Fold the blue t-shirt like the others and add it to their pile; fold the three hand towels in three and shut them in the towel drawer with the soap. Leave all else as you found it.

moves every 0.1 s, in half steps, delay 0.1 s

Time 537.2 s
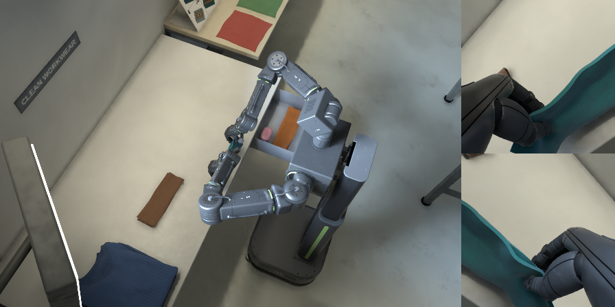C560 R514934515520597491410522538004t514529604i519546606m503545605r489540603l477541592e563854570 L498933474521597492590477463003t514470604i519454606m503454606r489462602l477460592e494857399

R512494497 B447490498
B445489498
B449489499
B457491499
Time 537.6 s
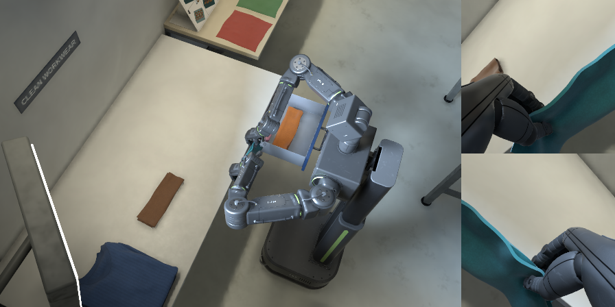C560 R539933511519598491410521538004t514529604i519546606m503545605r489540603l477541592e584854566 L523932469520598492590478462003t514470604i519454606m503454606r489462602l477460592e515857395

B470494499
B486497500
B497496500
B500489500
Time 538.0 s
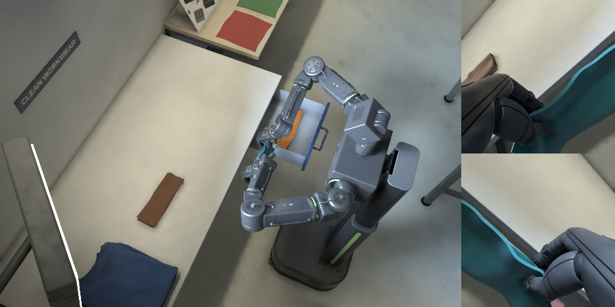C560 R550933509519598491410521538004t514529604i519546606m503545605r489540603l477541592e598855564 L533932468520598492590478462003t514470604i519454606m503454606r489462602l477460592e528857393

B499479500
B498469500
B497460499
B496453499
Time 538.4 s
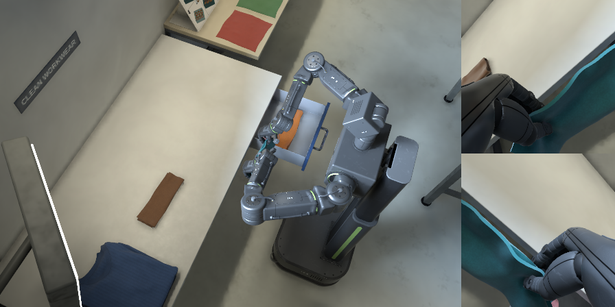C560 R553933518520598491410522538004t514529604i519546606m503545605r489540603l477541592e602855571 L537933477521598492590478462003t514470604i519454606m503454606r489462602l477460592e532857401

B496447499
B496441499
B495437499
B495434499
